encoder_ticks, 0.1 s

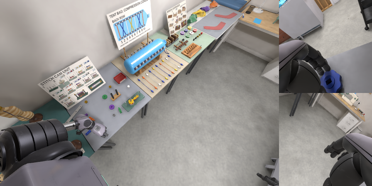R joints -8 58 125 41 -69 32, 455 -425 329, 0 0 -100, 100 0 0, 96, tips 15 -12 123, 26 105 124, 5 106 125, -16 106 122, -40 102 103. L joints -53 38 109 76 -42 -92, 66 333 15, -1 0 -100, -31 95 0, 46, tips 15 -13 125, 23 -73 126, 5 -74 125, -11 -40 66, -27 -37 60. Torso joints 802. Base. Head 45 62. Camera 205 45 916, 33 33 -88, 71 -71 0
1960,2713,3470,2509,1267,2408,96,15,-12,123,26,105,124,5,106,125,-16,106,122,-40,102,103,1443,2477,3285,2918,1565,1006,46,15,-13,125,23,-73,126,5,-74,125,-11,-40,66,-27,-37,60,802,0,0,2048,2561,2754

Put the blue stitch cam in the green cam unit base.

1960,2713,3470,2509,1266,2408,96,15,-12,123,26,105,124,5,106,125,-16,106,122,-40,102,103,1423,2498,3310,2915,1583,1027,29,15,-23,124,23,-71,125,5,-71,124,-12,-40,65,-27,-37,58,802,0,0,2048,2562,2752
